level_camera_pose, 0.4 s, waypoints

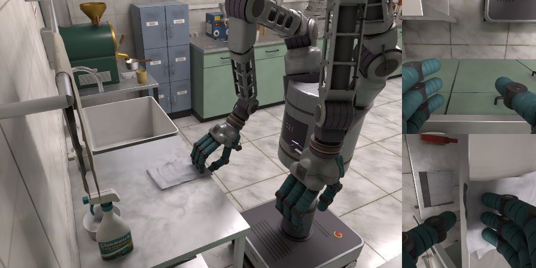R 16 829 1077, -55 80 -26, -72 -60 -34, 43, tips 0 -38 231, 37 34 234, 0 34 235, -37 37 235. L 340 688 660, 0 100 0, 90 0 43, 96, tips 0 63 232, 37 -61 235, 0 -61 235, -37 -61 235. Camera 1695, 0 52 86, 100 0 0
R504707519445580474428440466043t500500500i500500500m500500500r500500500 L585672415500600500590500543096t500500500i500500500m500500500r500500500

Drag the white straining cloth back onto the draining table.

R505707520438573471434432469032t500506500i500494500m500494500r500492500 Lt500501500i500501500m500501500
